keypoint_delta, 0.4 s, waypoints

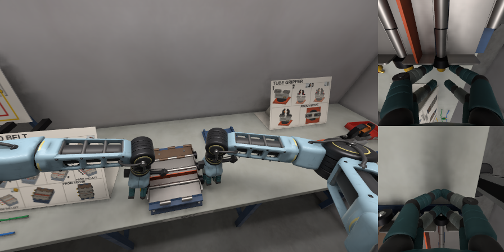R 86 532 281, 0 100 0, 16 0 -99, 0, tips 19 -5 130, 19 6 131, -19 6 130, -19 -5 131. L -195 522 234, -28 96 -4, 16 0 -99, 28, tips 18 22 130, 19 -22 131, -19 -15 130, -19 15 130. Base. Camera 594, 0 66 75, 100 0 0

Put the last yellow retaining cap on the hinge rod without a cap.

R500500500499499499499499499t500507497i500488494m500488494r500513493 L446501490560510515561510506t500500500i500501500m500496501r500506501 B500499500
